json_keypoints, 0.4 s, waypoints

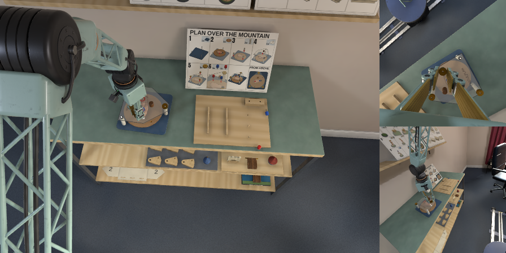R 819 -34 954, 0 -1 -100, 69 72 -1, 26. Base. Camera 219 -289 2021, 46 2 -89, 6 -100 1
{"arm": {"points": [819.3, -32.5, 1073.8, 802.7, -50.6, 954.1, 834.9, -17.2, 953.6]}, "base": [0.0, 0.0, 0.000]}

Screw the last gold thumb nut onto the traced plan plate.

{"arm": {"points": [825.7, 42.2, 1066.9, 815.2, 26.8, 946.9, 836.8, 57.3, 946.9]}, "base": [0.0, 0.2, 0.000]}
